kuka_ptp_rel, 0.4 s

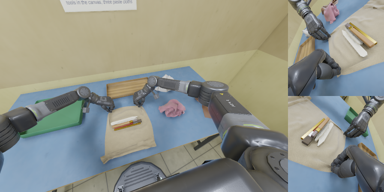R joints 71 34 -88 73 110 -54 -63, 509 -113 15, 1 0 -100, 3 100 0, 0, tips 15 38 125, 21 50 125, 4 49 126, -13 47 122, -27 49 109. L joints 77 31 -99 70 119 -49 -65, 516 95 16, 0 0 -100, -4 100 0, 0, tips 14 -41 126, 21 -49 125, 4 -48 126, -13 -47 121, -28 -49 110. Torso joints 310. Base. Camera 83 -22 600, 64 -19 -74, -27 -96 1

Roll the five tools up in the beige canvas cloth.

R: PTP_REL {A1 0.52, A2 0.87, A3 0.05, A4 1.63, A5 -0.33, A6 -0.02, A7 1.01}
L: PTP_REL {A1 0.60, A2 1.04, A3 -0.03, A4 1.92, A5 -0.58, A6 0.51, A7 0.82}
L: GRIP(0.2)
